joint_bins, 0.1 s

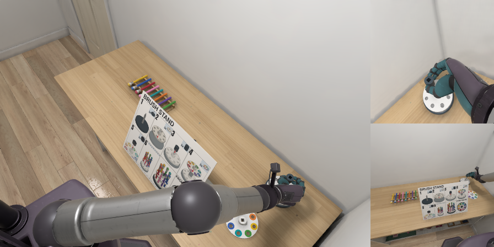R joints 41 65 22 80 -14 -20 52, 734 -249 965, 68 39 -62, 50 -86 0, 21, tips 15 27 125, 24 63 125, 7 62 125, -10 43 56, -22 42 51. Torso joints 780. Base. Camera 169 -339 1836, 39 48 -79, 78 -63 0

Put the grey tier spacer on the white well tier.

128 129 128 128 128 127 128 17 128 128 128 128 128 128 128 128 128 128 128 128 128 128 128 128 128 128 128
